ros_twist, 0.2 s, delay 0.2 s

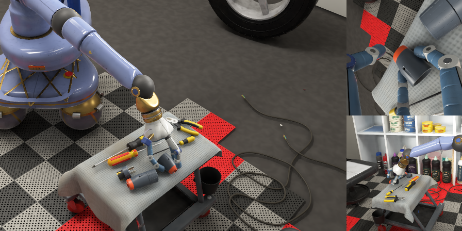R 664 506 372, 43 36 -83, -64 -52 -56, 49, tips 0 -41 146, 25 11 149, -26 11 150. Camera 1536 382 1346, -74 10 -66, 7 99 8

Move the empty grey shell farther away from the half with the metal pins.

twist: {linear: {x: -0.066, y: -0.007, z: 0.138}, angular: {x: 0.00, y: 0.00, z: 0.00}}
gripper: {position: 0.034}
thumb: {thumb_x: 0.000, thumb_y: 0.000, thumb_z: 0.000}
index: {index_x: 0.000, index_y: 0.000, index_z: 0.000}
middle: {middle_x: 0.000, middle_y: 0.000, middle_z: 0.000}
